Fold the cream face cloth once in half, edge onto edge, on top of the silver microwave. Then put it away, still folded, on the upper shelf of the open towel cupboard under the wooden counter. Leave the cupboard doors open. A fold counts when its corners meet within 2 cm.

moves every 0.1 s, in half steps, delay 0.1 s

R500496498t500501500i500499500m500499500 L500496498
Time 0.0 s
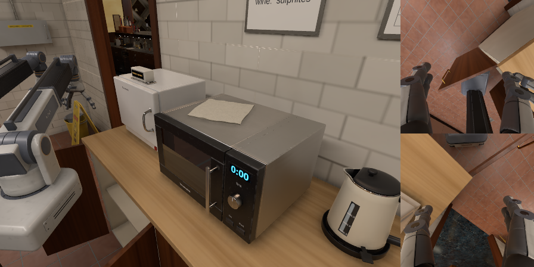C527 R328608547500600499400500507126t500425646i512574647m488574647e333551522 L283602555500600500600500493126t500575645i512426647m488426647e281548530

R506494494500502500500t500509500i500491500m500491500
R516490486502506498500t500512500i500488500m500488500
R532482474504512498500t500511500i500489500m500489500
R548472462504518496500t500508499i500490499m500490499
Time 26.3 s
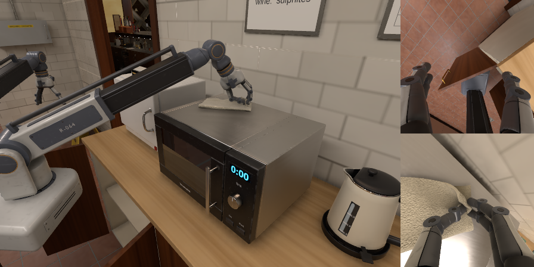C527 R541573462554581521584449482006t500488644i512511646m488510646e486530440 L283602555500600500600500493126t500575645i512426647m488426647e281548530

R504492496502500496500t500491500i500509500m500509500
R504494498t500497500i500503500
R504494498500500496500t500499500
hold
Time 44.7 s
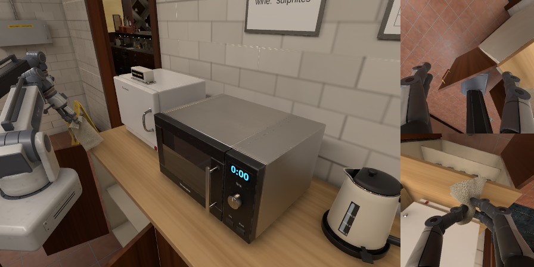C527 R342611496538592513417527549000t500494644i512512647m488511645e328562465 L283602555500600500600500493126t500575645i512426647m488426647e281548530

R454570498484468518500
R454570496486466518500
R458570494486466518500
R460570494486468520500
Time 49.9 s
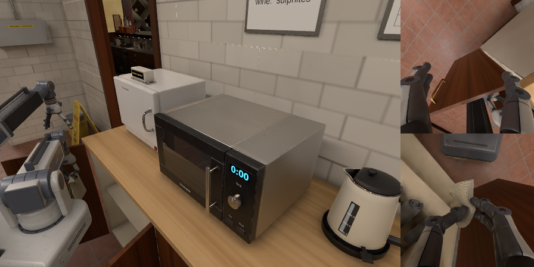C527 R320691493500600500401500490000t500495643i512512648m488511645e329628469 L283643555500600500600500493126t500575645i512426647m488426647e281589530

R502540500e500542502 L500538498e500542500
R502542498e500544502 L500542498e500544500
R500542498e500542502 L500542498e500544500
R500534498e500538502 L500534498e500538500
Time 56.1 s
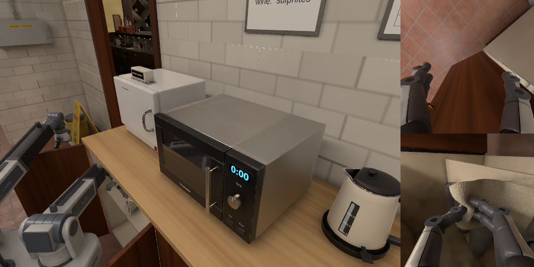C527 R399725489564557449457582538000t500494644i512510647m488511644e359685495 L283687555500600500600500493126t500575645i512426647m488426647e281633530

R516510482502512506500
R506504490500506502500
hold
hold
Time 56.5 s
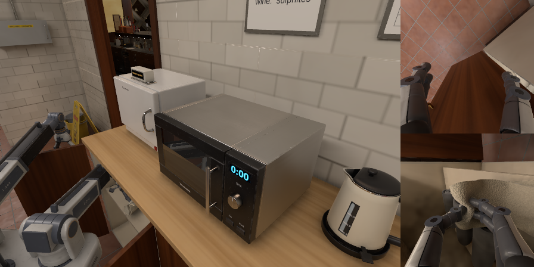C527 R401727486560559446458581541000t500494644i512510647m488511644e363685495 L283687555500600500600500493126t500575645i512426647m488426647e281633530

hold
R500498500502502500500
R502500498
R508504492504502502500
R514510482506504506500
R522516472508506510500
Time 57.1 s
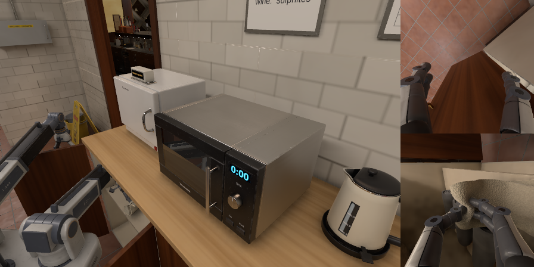C527 R402728486559561446457580543000t500494644i512510647m488511644e365685493 L283687555500600500600500493126t500575645i512426647m488426647e281633530

R532524464510508512500
R538530458512510516500
R540532454514508516500
R540530454514508514500
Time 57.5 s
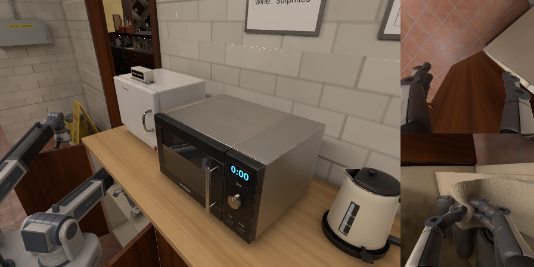C527 R408734478549570448453572551000t500494644i512510647m488512644e375685484 L283687555500600500600500493126t500575645i512426647m488426647e281633530

R538526456512506512500
R536520458510504510500
R534516458508502508500
R534514460508500508500
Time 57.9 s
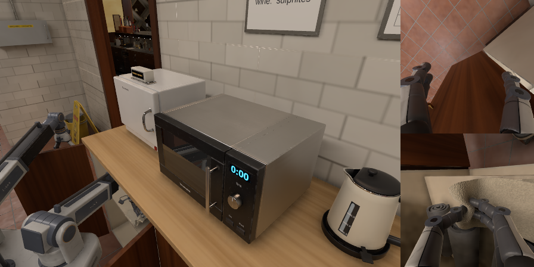C527 R416740469541578452449563559000t500494644i512511647m488512644e384686473 L283687555500600500600500493126t500575645i512426647m488426647e281633530

R532514462508500506500
R530512466506500504500
R524508474506500504500
R516504482
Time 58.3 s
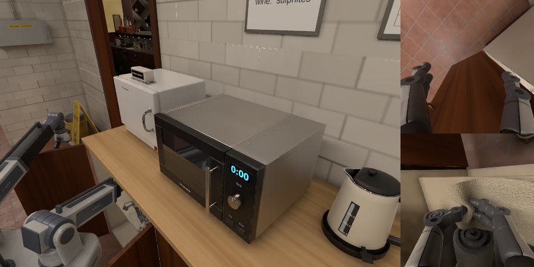C527 R422743462538582456446558561000t500495644i512511647m488512645e390686465 L283687555500600500600500493126t500575645i512426647m488426647e281633530

R508502488
hold
hold
hold
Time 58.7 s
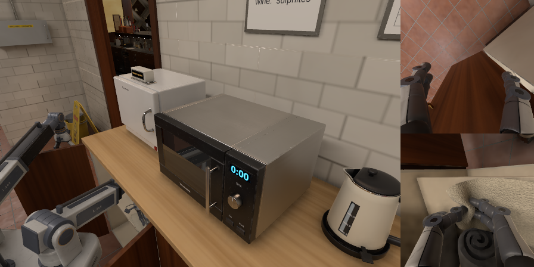C527 R424744460537582457446557562000t500495644i512511647m488512645e391687464 L283687555500600500600500493126t500575645i512426647m488426647e281633530

R500496500 L500496500
R500494500e502500500 Le500500502
Re500502498 L500496498e500502500
Re500506498 Le498504500
Re500506498 Le500504500
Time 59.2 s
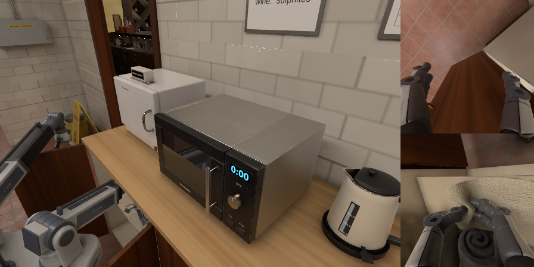C527 R424743460537582457446557562000t500495644i512511647m488512645e391687464 L283687555500600500600500493126t500575645i512426647m488426647e281633530

R500498498e500508498 Le500504502
R500498498e502508500 Le500504502
R500500500e502508502 Le500504502
L500500500
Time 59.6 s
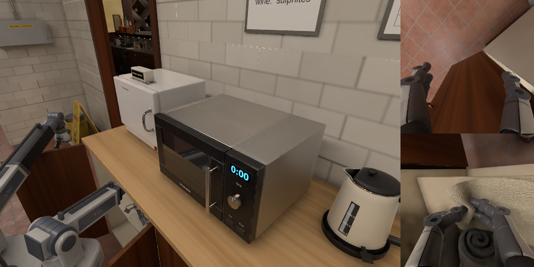C527 R424744460537583457446556562000t500495644i512511647m488512645e391689463 L283687555500600500600500493126t500575645i512426647m488426647e281634531

hold
hold
L498498498
hold
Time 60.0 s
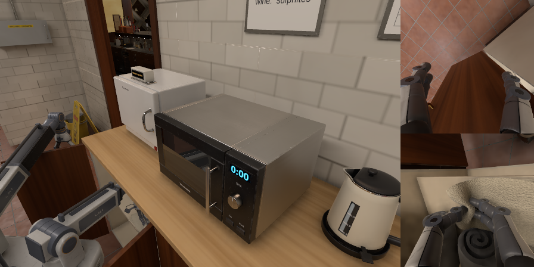C527 R424744460537582457446557562000t500495644i512511647m488512645e391689464 L283687555500600500600500493126t500575645i512426647m488426647e281634531

hold
R500498500500504504500
R502498498500506510500
R502498498498508516500
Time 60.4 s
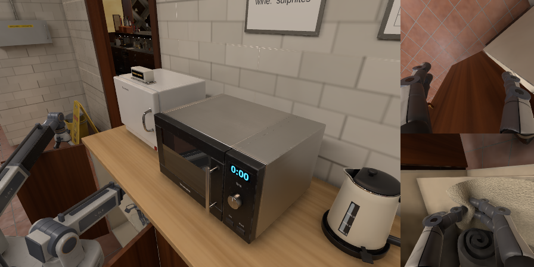C527 R424744460534583456445555563000t500495644i512511647m488512645e393689464 L283687555500600500600500493126t500575645i512426647m488426647e281634531

R502498498498510522500
R504500498498512528500
R506500498500514532500
R506500498504512534500
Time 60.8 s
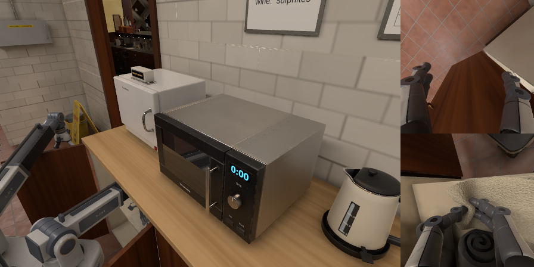C527 R424744460514587453441545567000t500495644i512511647m488513645e403687467 L283687555500600500600500493126t500575645i512426647m488426647e281634531

R504498496508510534500
R504498496512506534500 L500498498
R504498496516504534500t500527482
R506498496518504532500m500479490
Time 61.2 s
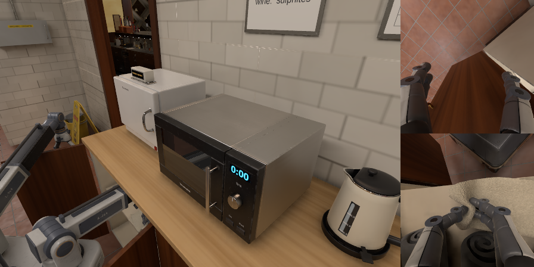C527 R424744459489591461436524573000t500495643i512511648m488513645e415686464 L283687555500600500600500493126t500575645i512426647m488426647e281634531

R504498494520504530500
R504498494524502528500
R504498494526500526500
R504498494528500524500
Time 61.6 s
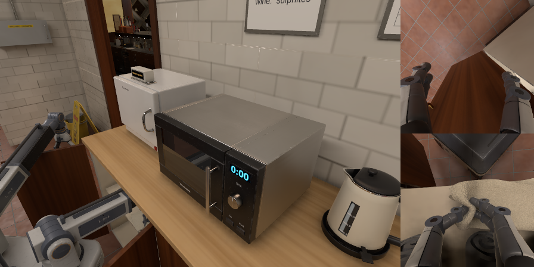C527 R425744459470592477435498576000t500496643i512512648m488513645e425685456 L283687555500600500600500493126t500575645i512426647m488426647e281634531

R504498492530500524500
R506498492532502520500
R506498492534502518500
R504496490534504516500
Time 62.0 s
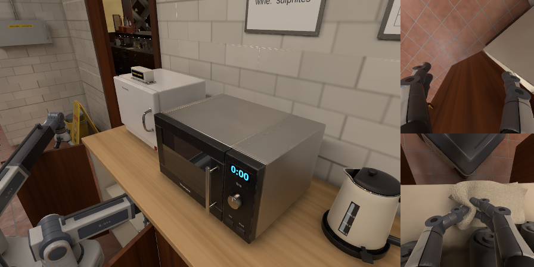C527 R426744458456590498438471573000t500496643i512512648m488513645e432686444 L283687555500600500600500493126t500575645i512426647m488426647e281634531

R506496490534506514500
R506496488536506512500
R506496486536508510500
R510496484534510508500
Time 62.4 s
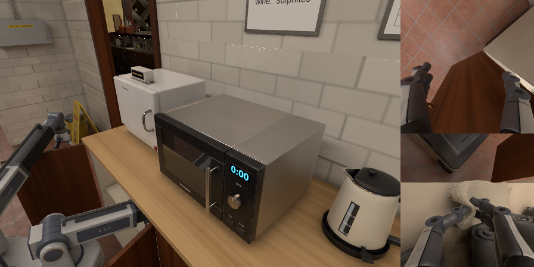C527 R427744456449583523445448565000t500497642i512512648m488514646e436689431 L283687555500600500600500493126t500575645i512426647m488426647e281634531

R512496484532510506500
R514498480524510500500
R518498476514510494500
R520498474504508490500
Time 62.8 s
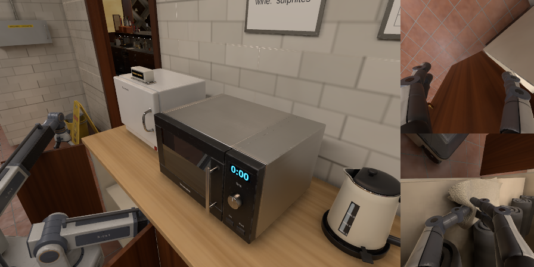C527 R430743453451577541450437559000t500497642i512512648m488514646e436691419 L283687555500600500600500493126t500575645i512426647m488426647e281634531

R520498474498504488500
R516498480494502488500
R512498486494502490500
hold
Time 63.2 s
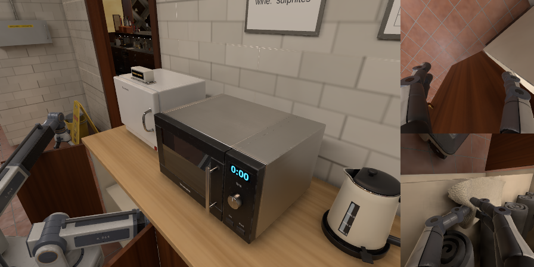C527 R434744449458582539446443562000t500497642i512512648m488514646e435689417 L283687555500600500600500493126t500575645i512426647m488426647e281634531

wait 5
R498498500
hold
hold
hold
Rt500521486i500474486m500480490
R500496500t500504496i500489493m500492496
R500494500t500484503i500507498m500506500
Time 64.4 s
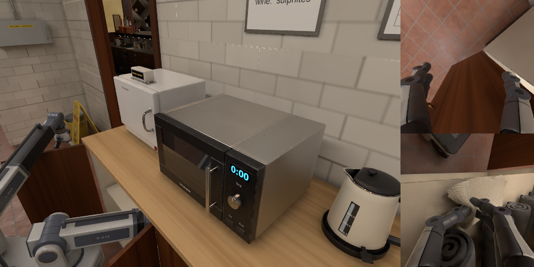C527 R434744449459582539446444563000t500497642i512512648m488514646e435689417 L283687555500600500600500493126t500575645i512426647m488426647e281634531

R500492500t500477504i500514499m500511501
R498492500t500475504i500515499m500513501
R498492500
R498490500t500494500i500504500m500504500
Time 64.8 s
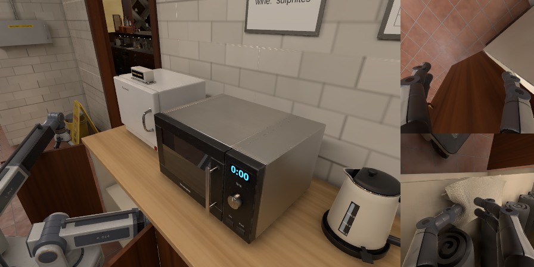C527 R433743449459582539446444563033t500474646i512525646m488525647e435688417 L283687555500600500600500493126t500575645i512426647m488426647e281634531

R500490500t500501500
R500490500m500499500
R498490502502500502500i500499500
R492482508504500506500
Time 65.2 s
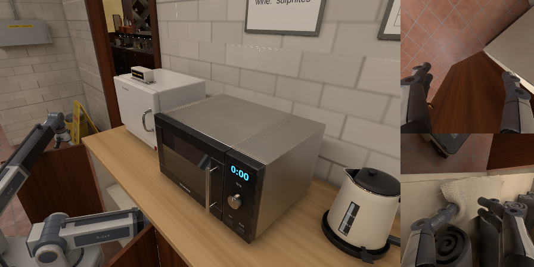C527 R433741449459582539446443562037t500472646i512527646m488527647e435687417 L283687555500600500600500493126t500575645i512426647m488426647e281634531

R486474514508498510500
R480466520512498514500
R476464522516498518500
R480468520514498514500
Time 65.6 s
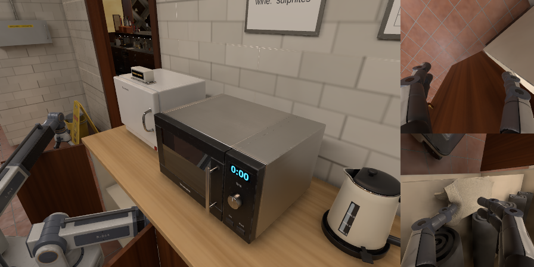C527 R430736453452576544450435558036t500473646i512526646m488526647e436686417 L283687555500600500600500493126t500575645i512426647m488426647e281634531

R486478514508498510500
R492488506504498506500
hold
hold
